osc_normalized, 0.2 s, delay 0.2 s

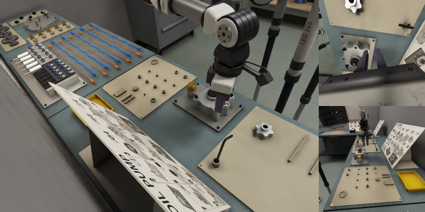R 611 230 97, 4 -5 -100, 84 54 1, 22. Base. Camera 923 521 527, -28 -65 -71, -85 51 -13

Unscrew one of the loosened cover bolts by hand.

[-0.021, -0.042, -0.034, 0.025, 0.017, -0.188, 0.59, 0.000, 0.000, 0.000]
